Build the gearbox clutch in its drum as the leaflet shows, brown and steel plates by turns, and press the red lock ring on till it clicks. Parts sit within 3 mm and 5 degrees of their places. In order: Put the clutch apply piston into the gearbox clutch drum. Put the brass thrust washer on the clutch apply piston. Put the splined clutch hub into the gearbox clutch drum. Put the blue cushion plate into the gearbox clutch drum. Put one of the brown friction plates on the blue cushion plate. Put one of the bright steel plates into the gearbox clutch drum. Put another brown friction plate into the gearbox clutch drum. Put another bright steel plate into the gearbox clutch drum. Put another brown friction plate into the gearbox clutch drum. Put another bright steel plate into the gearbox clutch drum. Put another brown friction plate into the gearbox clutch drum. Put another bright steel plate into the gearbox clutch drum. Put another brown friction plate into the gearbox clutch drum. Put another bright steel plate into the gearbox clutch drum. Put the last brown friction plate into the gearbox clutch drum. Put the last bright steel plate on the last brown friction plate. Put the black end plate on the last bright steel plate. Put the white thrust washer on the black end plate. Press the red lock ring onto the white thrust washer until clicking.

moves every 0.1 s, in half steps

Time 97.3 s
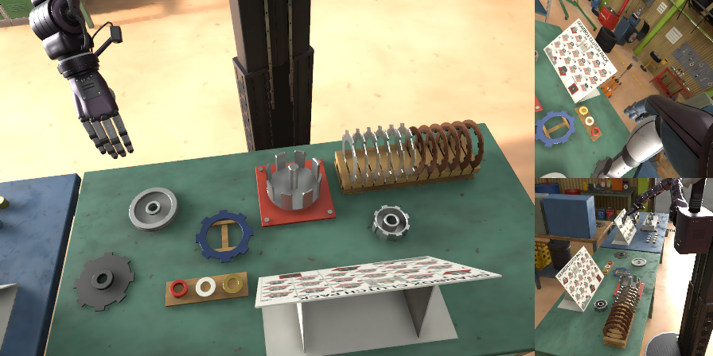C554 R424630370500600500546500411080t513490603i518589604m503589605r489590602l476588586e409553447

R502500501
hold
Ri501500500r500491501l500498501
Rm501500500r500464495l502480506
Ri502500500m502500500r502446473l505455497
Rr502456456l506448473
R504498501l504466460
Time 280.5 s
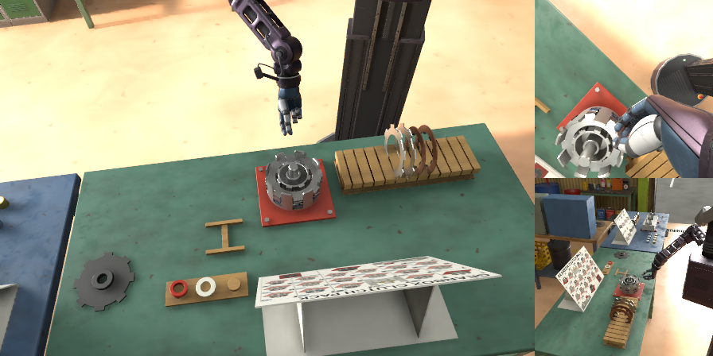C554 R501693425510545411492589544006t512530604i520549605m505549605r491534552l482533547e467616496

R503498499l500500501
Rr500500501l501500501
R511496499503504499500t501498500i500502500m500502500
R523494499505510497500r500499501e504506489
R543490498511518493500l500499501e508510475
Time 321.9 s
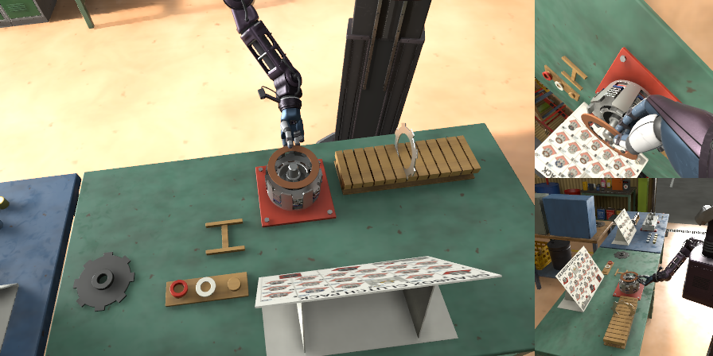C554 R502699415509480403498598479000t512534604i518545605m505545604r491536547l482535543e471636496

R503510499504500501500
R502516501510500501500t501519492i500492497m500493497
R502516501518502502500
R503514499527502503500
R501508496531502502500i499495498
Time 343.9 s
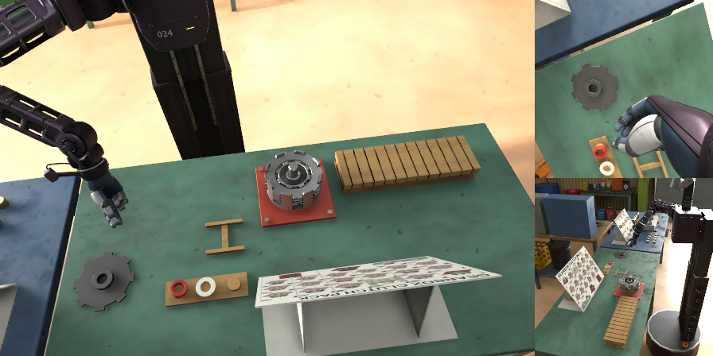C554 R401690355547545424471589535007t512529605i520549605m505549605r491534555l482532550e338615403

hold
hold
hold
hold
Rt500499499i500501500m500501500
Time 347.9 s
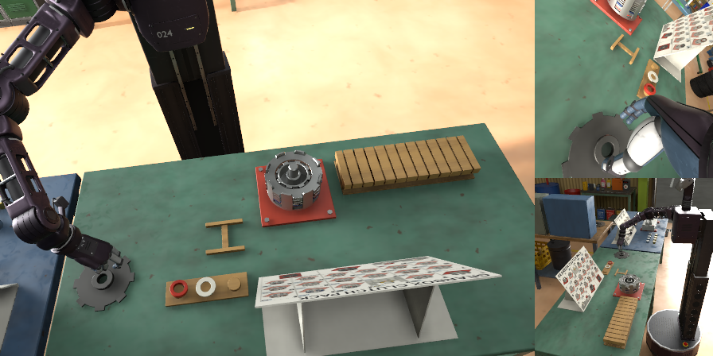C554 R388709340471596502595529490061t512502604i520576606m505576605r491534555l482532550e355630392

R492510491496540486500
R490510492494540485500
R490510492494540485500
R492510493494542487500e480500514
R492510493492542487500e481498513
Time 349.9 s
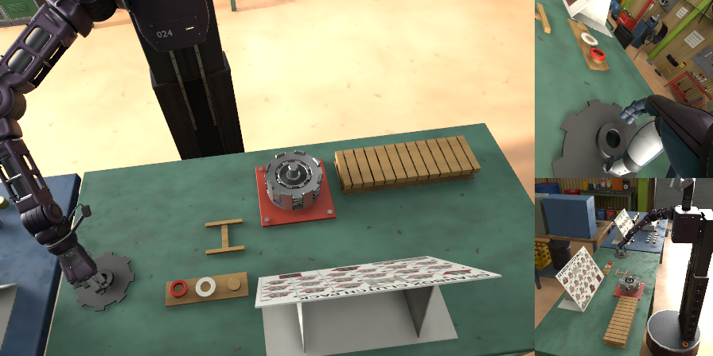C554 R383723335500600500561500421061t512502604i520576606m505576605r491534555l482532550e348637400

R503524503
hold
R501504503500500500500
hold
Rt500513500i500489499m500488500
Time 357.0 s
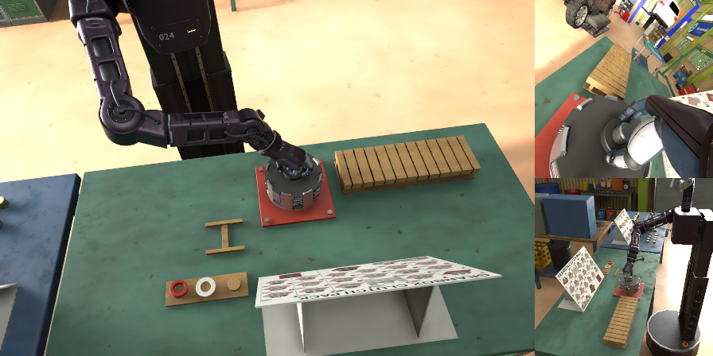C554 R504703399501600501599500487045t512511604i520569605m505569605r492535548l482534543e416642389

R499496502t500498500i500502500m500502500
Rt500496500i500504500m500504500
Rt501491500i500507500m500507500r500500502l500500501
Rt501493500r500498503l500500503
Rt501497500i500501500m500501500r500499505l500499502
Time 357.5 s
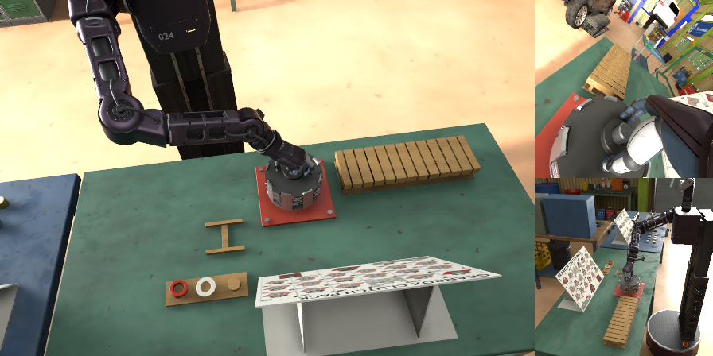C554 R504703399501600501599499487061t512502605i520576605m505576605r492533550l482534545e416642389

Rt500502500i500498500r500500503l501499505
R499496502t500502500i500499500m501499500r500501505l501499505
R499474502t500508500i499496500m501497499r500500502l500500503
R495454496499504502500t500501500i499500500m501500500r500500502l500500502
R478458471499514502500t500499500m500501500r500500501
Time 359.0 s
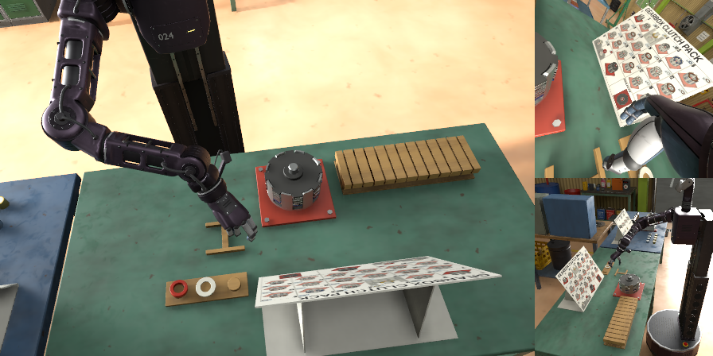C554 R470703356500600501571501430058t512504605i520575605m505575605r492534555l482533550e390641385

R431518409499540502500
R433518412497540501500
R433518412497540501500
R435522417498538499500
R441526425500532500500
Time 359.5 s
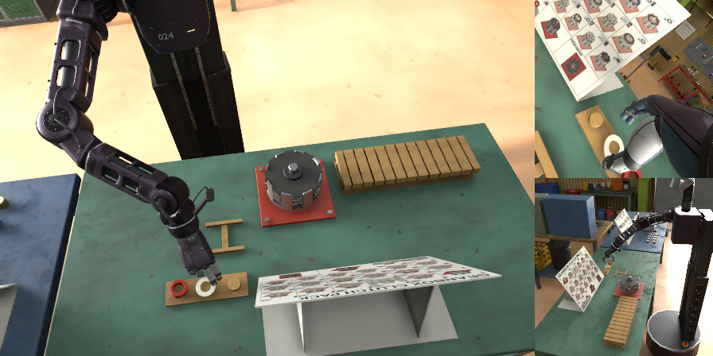C554 R453708334500600501545500411058t512504605i520575605m505575605r492534555l482533550e386642386

R462530451497522501500
R484534480497510501500
R501524498
hold
R501500503
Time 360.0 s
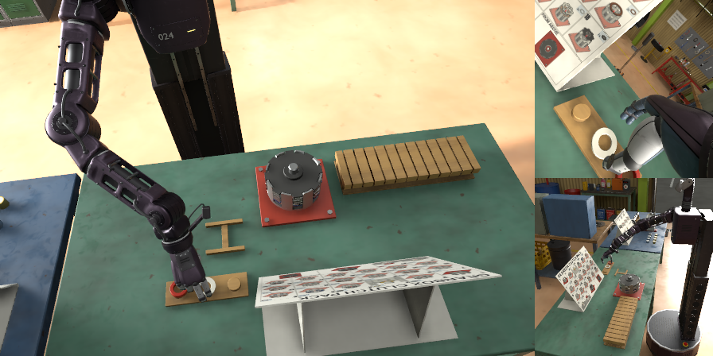C554 R450714329500600500538500408058t512504605i520575605m505575605r492534555l482533550e389645387

R501500503500500500500
hold
hold
R503510505
R503524505
R503536505e517514506
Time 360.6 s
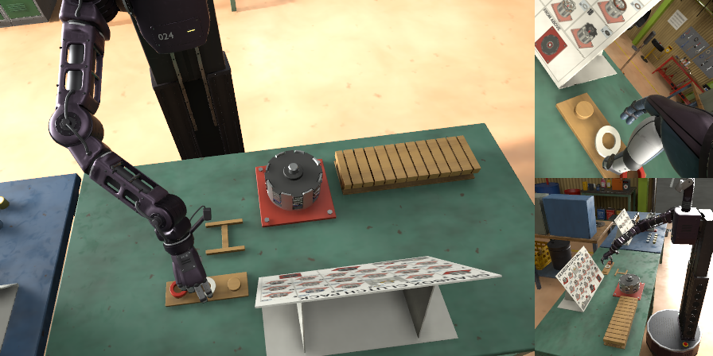C554 R450717329500600500538500408058t512504605i520575605m505575605r492534555l482533550e390647388

R501540503e521514507
R501534503
R501524503
R501512503
hold
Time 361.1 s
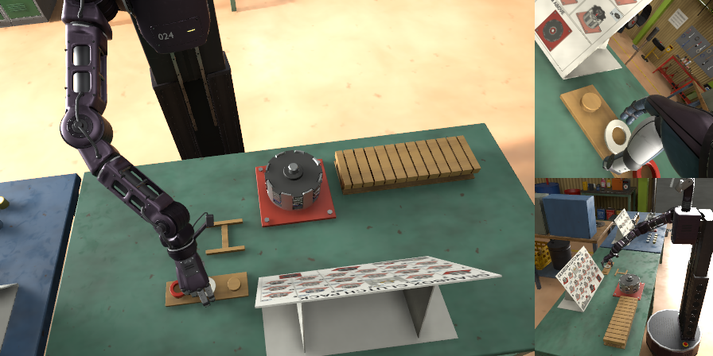C554 R450724329500600500538500408058t512504605i520575605m505575605r492534555l482533550e394650389

hold
Rt500505500i500494500m500494500
Rt500511500i500488500m500488500
Rt500511500i500488500m500488500
Rt500503500i500499500m500499500l500500499
Rt501507499i500500499m500500499r500500498l500500498
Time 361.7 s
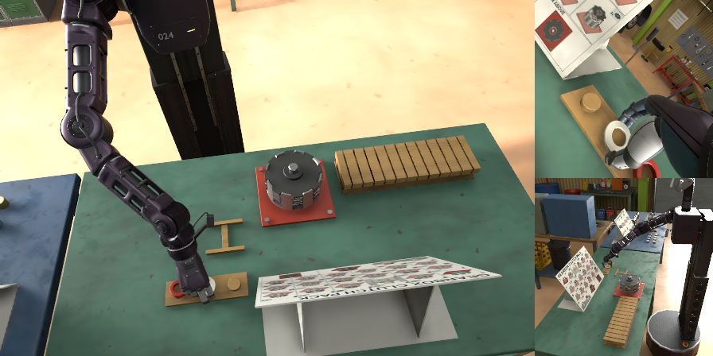C554 R450724329500600500538500408044t512510605i520566606m505566606r492534555l482533550e394650389

hold
Rt500508499i500496500m500496499r500500497l501500498
Ri500494500m500494499l501500498
Rr500500498
Rr500500498l500500498
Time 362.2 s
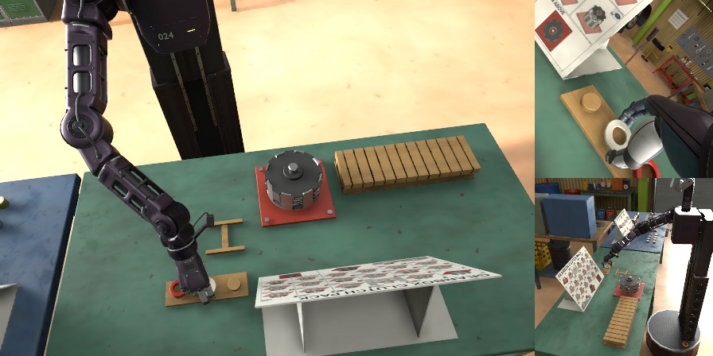C554 R450724329500600500538500408043t513511604i520567605m505567605r492534552l483533547e394650389

Rm500496500r500500498l500500498
hold
Ri499496500r500501498l500501498
hold
hold
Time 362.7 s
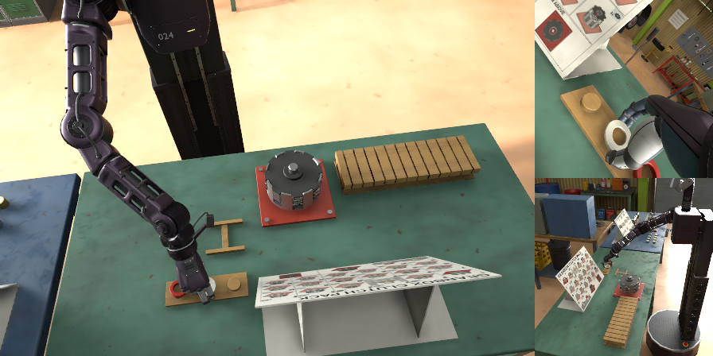C554 R450724329500600500538500408043t512511604i520567606m506567605r492534549l482534544e394650389

hold
R514474515500496500500r499501499
R527450532500490500500
R546444558500482500500
R559454581500476500500
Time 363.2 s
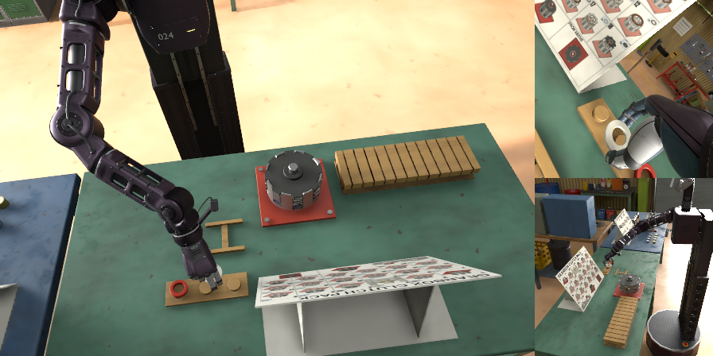C554 R456716337500600500546500411043t512511604i520567606m506567605r491535548l482534544e390647388

R570460593500472500500e498488493
R574462595500470500500e507486492
R574462595500468500500
R573462596502468501500
R573462596502470501500
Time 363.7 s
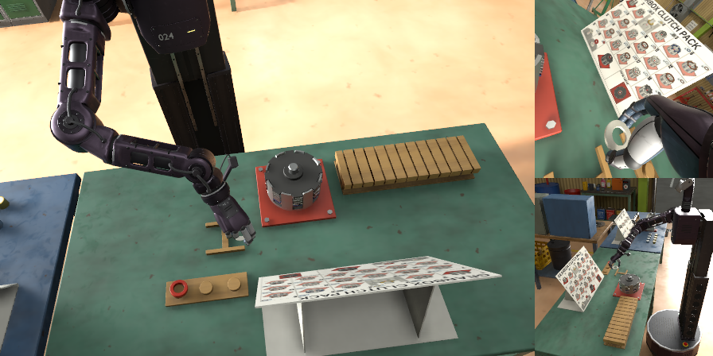C554 R473706360500600500567500426043t512511604i520567606m506567605r491535548l482534544e392645386

R573462596502470501500
R575462597500470500500e547486497
R573462596500468500500
R573462596500470500500
R574462595500470500500
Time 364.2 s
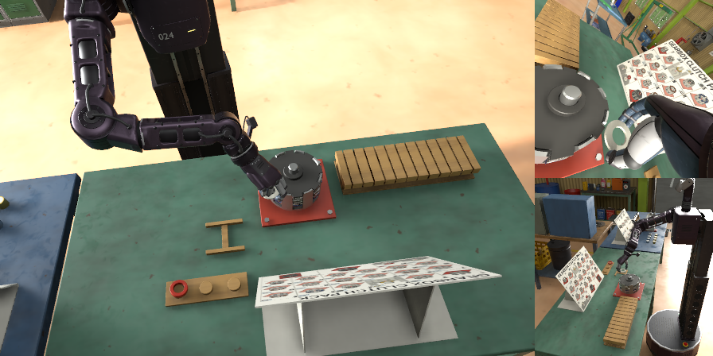C554 R491697383500600500584500445043t512511604i520567606m506567605r491535548l482534544e404642386

R574464595500470500500
R570474591502470501500e568488512
R550496570502478501500e551496513
R530516542501488498500
R511518516
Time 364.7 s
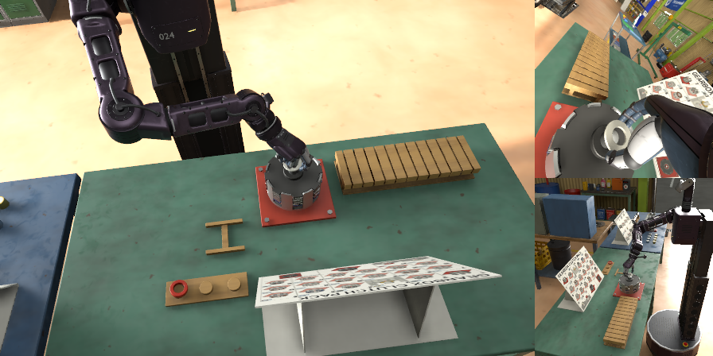C554 R504695399500600500592500461043t512511604i520567606m506567605r491535548l482534544e417641389

R503510505500498500500
hold
R500500500500500500500
hold
R501500503
R501504503497500497500
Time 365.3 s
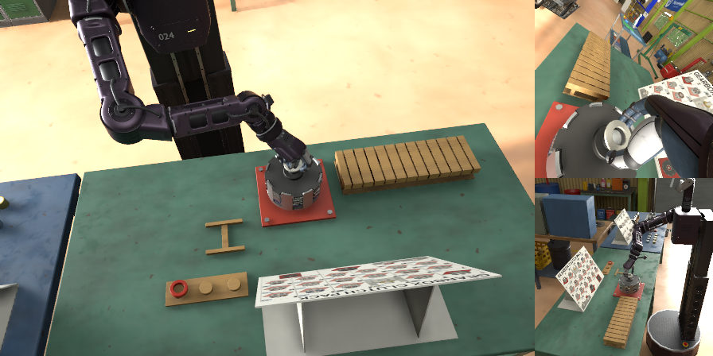C554 R504696399500600500592500462043t512511604i520567606m506567605r491535548l482534544e417642390

R502508501
R502514501t501508500m500496499
R502516501
R501518503
R499516502
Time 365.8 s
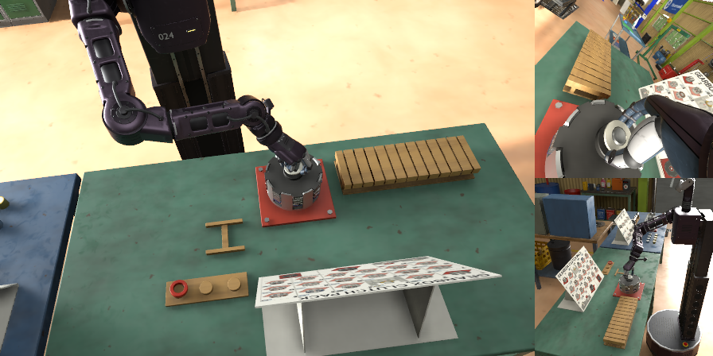C554 R504700399501600499592498462043t513511605i520567606m505566605r491535548l482534544e417644391

R499516502
R501510503
hold
hold
hold
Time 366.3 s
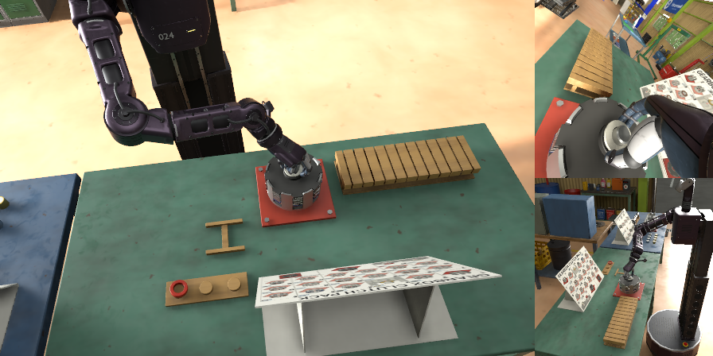C554 R504701399501600499592498462043t513511605i520567606m505566605r491535548l482534544e417646391

R500498500t500504500i500498500m500498500
Rt500499500i500499500m500499500
Rt500498500i500502500m500502500
R501498503t500496500i500505500m500504500
Rm500505500
Rr500500501l500500501
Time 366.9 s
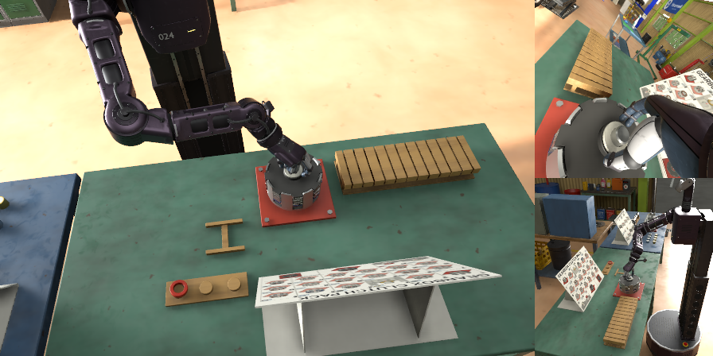C554 R504701399501600499592498462052t513507605i520571606m506571605r491535548l482534544e417646391

Rr500498503l500500502
R496488499r501497503l500499503
R491464490500504500500r500499504
R470462471500510500500t500501500m500499500r500500505l501499504
R441482442500518500500t500506500i500497500m500496500r500501502l501500502e443484476
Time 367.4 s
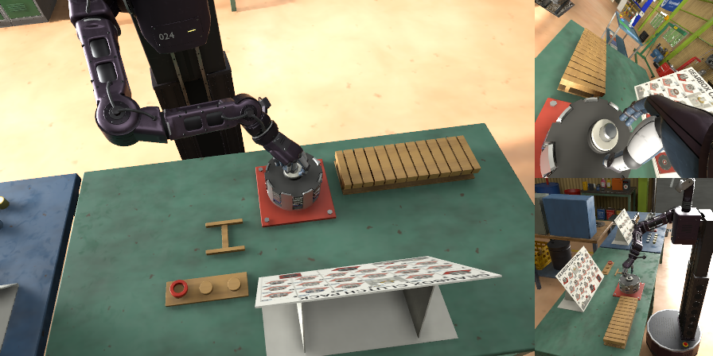C554 R500696395502600499591498458052t513506605i520572606m506571605r492533554l482533548e415643389

R421506422500524500500t500500499i500500499m500499500r500501502l500500502e425492479
R411514413500528500500t500505500i500497500m500498500r500501499l500500499e419496483
R413516414502528501500t500498500i500502500m500502500r500500501l500500501
R415516414501528503500
R415516414499528502500
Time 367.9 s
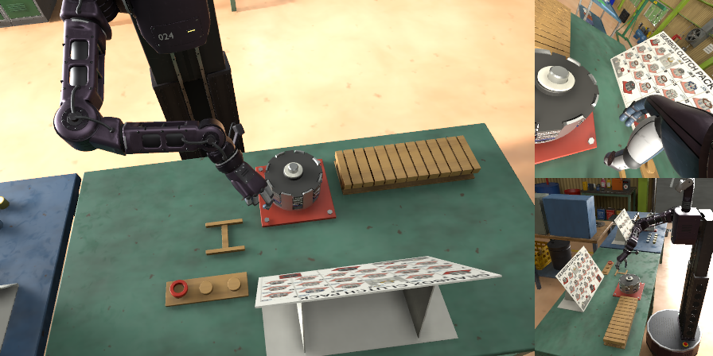C554 R479699374501600499578499438050t513508605i520571605m506571605r492534555l482533550e395642385

R415516414499528502500
R415516414500528500500e441492501
R415516414500528500500
R415514414500528500500
R415516414501528503500
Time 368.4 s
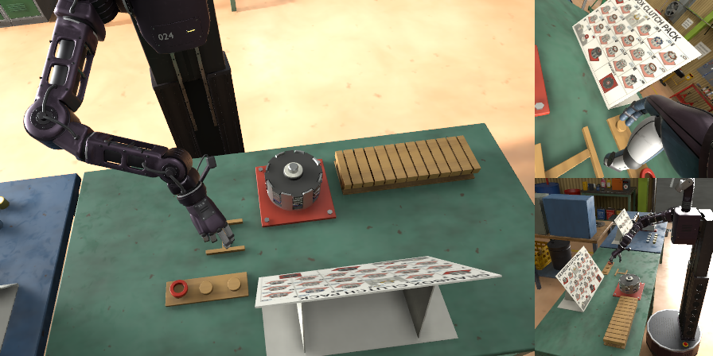C554 R458703352501600500561499421051t513507605i520572605m506571605r492534555l482533550e381641386

R415516414499528502500
R415514414499528502500e472492503
R416516417500528500500e480494502
R418516417500528500500e487494502
R437524436500522500500
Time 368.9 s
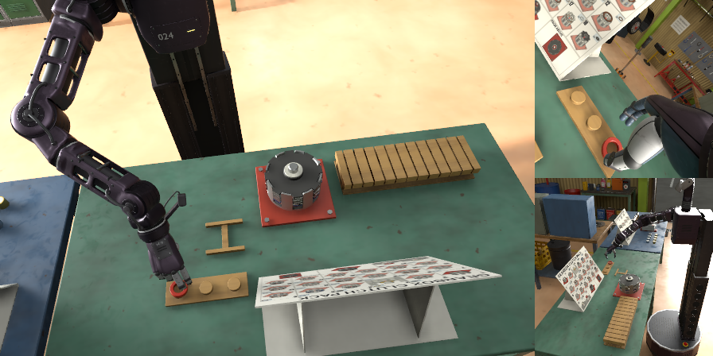C554 R437708331500600501541500409051t513507605i520572605m506571605r492534555l482533550e374640387

R463534464
R487532487497504501500
R498518499
hold
hold
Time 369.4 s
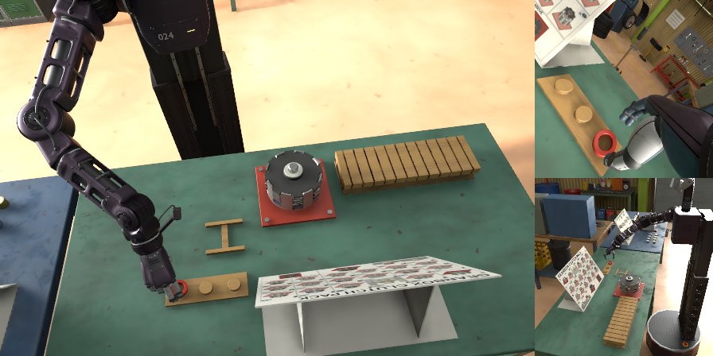C554 R434713328500600500538500408051t513507605i520572605m506571605r492534555l482533550e376642388

hold
R504508506494500506500
R508518509487500513500
R508530509484500516500
R504538506487500514500
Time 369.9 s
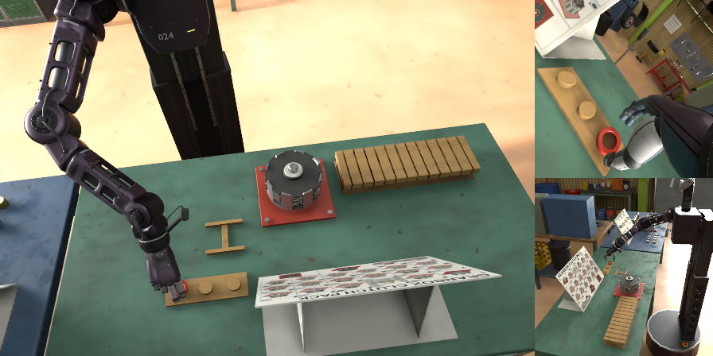C554 R434717328492599492538496408051t513507605i520572605m506571605r492534555l482533550e378645389

R501538503490500509500
R499532502
R499516502
hold
R501500503
Rt500505500i500495500m500494500
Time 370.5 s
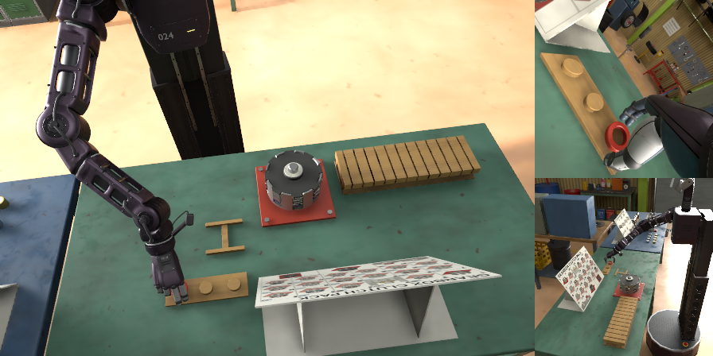C554 R434722328490599490539494408051t513507605i520572605m506571605r492534555l482533550e381649390

Rt500511500i500488500m500488500
Rm500488500
Rt500511500i500490500m500495500
Rt501513498i499495499m499494498r500500499l500500499
Rt502528492i498489497m499488495r500500498l500500498
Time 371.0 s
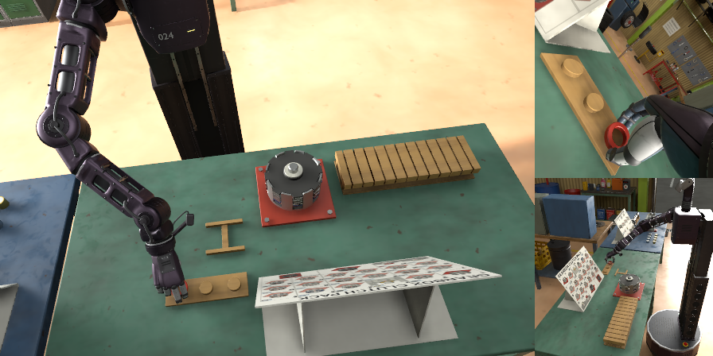C554 R434723328490599490539494408036t513514605i520563606m505563606r492534555l482533550e381649390

Rt504539484i498482494m499481492l501500498
Rt504537485r500500497l501500498
Rt504539483i498477493m500478491l501501498
Rr500500498
Rr500500498l500500498
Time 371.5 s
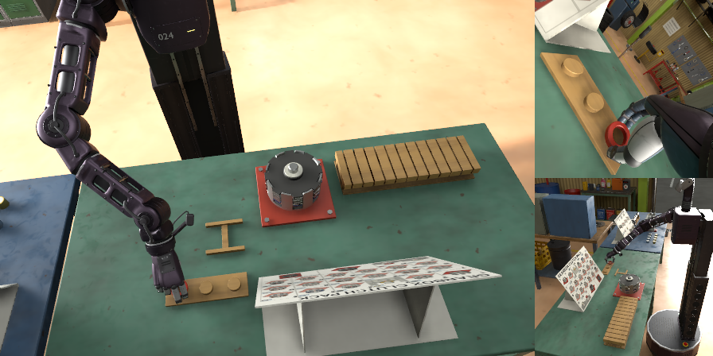C554 R434723328489599490539494408034t513516605i520563605m506563605r492534552l483534547e381649390

hold
R508484509500498500500t503537485i497479494m499479492r500500498l500500498
R517460518500494500500t503536486i497480495m499480493r500500498
R538448538503488499500t503535487i498481495l500501498e485472489
R561454563504482499500t503534487m499481493r500501498e493476489
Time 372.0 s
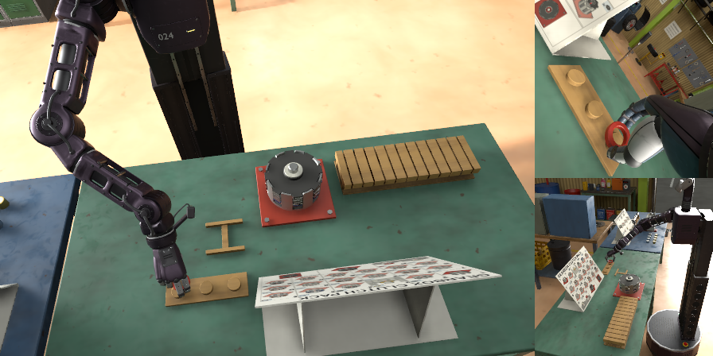C554 R437717332490599490542495410034t513516605i520563605m506563605r492534549l482534544e379646389

R579462579504476499500t503533488i498482495e504486493
R584466588505474497500t503532489i497483496m499482494l500501499e513492494
R584466588505472497500t503531489r499501499
R584468588507472498500t502531490m499483494
R583466585507472498500
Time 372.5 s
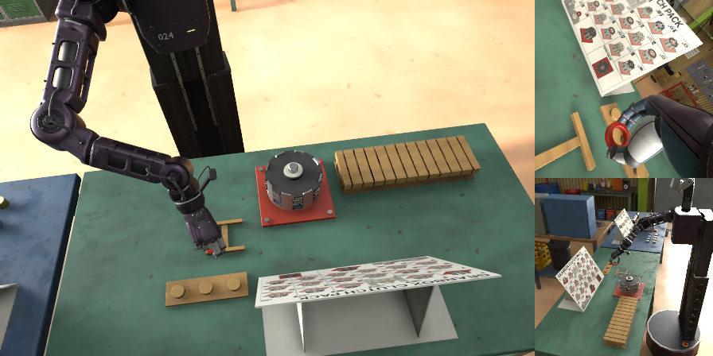C554 R457708352494599492561497421034t513515605i520563605m505562605r491535547l482535543e382644387

R585466586505474497500
R584466588505474497500e549492491
R584468588505472497500t503534487i498482495m500482493r500501500e556488491
R584468588505472497500t503536486i498481495m500481493
R584466588504472499500t504537485i498480494m500480492
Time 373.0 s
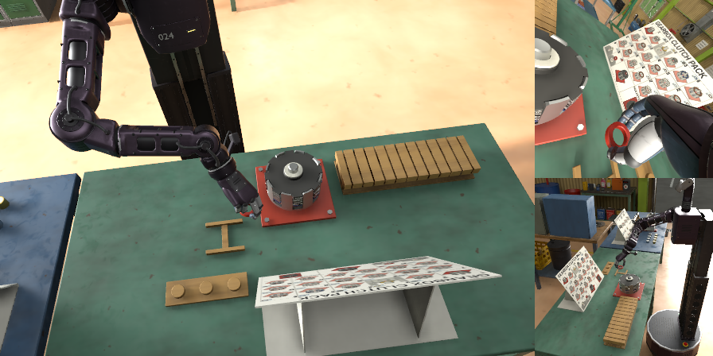C554 R478701372497600495577499437034t513515605i520563605m504562605r491536547l482535543e394643386

R584466588506474500500t504539484i498479494m500479492
R585466586505472497500
R585468586505474497500e573488508
R583468585505474497500t504538485e576484511
R569482572505478497500t503536487i498481495m500481493
